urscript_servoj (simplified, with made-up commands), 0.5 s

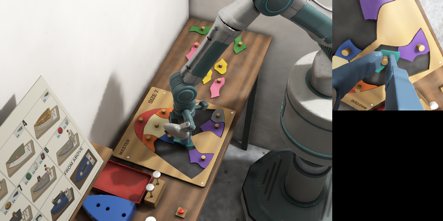R joints -41 40 106 6 34 1, 428 360 48, -4 5 -100, -57 82 6, 13. Torso joints 173. Camera 76 1197 1336, 28 -56 -78, -92 -39 -5
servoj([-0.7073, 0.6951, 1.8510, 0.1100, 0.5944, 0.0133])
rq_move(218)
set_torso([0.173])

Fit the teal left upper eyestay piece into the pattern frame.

servoj([-0.7074, 0.7164, 1.8532, 0.1157, 0.5695, 0.0085])
rq_move(230)
